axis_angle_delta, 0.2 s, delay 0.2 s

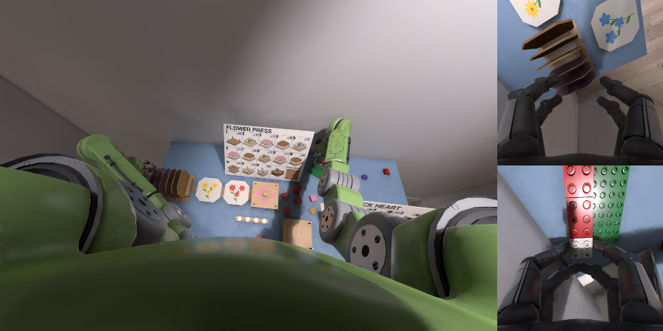R 562 -330 845, -1 0 -100, -89 45 1, 25, tips 18 -18 146, 18 22 147, -18 5 141, -18 -5 141. L 290 474 991, -1 0 -100, -89 45 0, 58, tips 19 37 146, 18 -37 147, -18 -37 147, -18 37 146. Base. Camera 92 8 1666, 41 4 -91, 11 -99 0

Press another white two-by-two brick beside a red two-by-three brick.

right position: 0.0 0.0 -0.8; rotation: 1.00 0.09 0.03 0.2; gripper: 1.0; thumb: 0.0 2.7 -1.3; index: 0.0 -4.0 -2.0; middle: 0.0 -2.0 -1.2; ring: 0.0 2.0 -1.2
left position: 0.0 -0.1 0.0; rotation: -0.10 -0.99 -0.06 0.1; gripper: 5.7; index: 0.0 0.0 0.0; middle: 0.0 0.0 0.0; ring: 0.0 0.0 0.0
base: 0.0 0.0 0.0
